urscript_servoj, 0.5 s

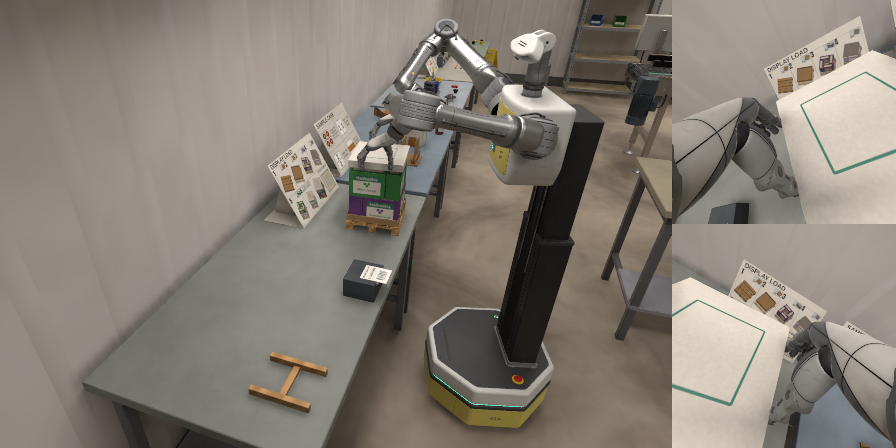R joints 117 79 -122 129 -119 54 -77, 519 -270 304, 2 13 -99, 95 -30 -2, 95, tips 10 -3 134, 23 108 136, 7 107 135, -11 105 132. L joints 101 39 -88 108 -116 69 -83, 555 -44 303, -3 -11 -99, -100 8 2, 90, tips 10 -1 134, 22 -110 135, 6 -105 135, -12 -105 132. Torso joints 831. Base. Camera 598 1536 986, 6 -86 -51, -100 -7 0
servoj([2.0459, 1.3865, -2.1336, 2.2495, -2.0840, 0.9404, -1.3385]) # right
rq_move(22) # right
set_thumb([0.010, -0.003, 0.134]) # right
set_index([0.023, 0.108, 0.136]) # right
set_middle([0.007, 0.107, 0.135]) # right
set_ring([-0.011, 0.105, 0.132]) # right
servoj([1.7598, 0.6731, -1.5357, 1.8866, -2.0212, 1.1984, -1.4512]) # left
rq_move(33) # left
set_thumb([0.010, -0.001, 0.134]) # left
set_index([0.022, -0.110, 0.135]) # left
set_middle([0.006, -0.105, 0.135]) # left
set_ring([-0.012, -0.105, 0.132]) # left
set_torso([0.831])
set_base([0.000, 0.000, 0.0000])

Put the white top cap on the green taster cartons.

servoj([1.9856, 1.3443, -2.1153, 2.2619, -2.1558, 0.9550, -1.2473]) # right
rq_move(29) # right
set_thumb([0.010, -0.001, 0.135]) # right
set_index([0.025, 0.107, 0.136]) # right
servoj([1.7309, 0.6552, -1.5528, 1.8889, -2.0660, 1.1904, -1.4220]) # left
set_index([0.025, -0.110, 0.136]) # left
set_middle([0.006, -0.104, 0.135]) # left
set_base([0.000, 0.000, 0.0001])
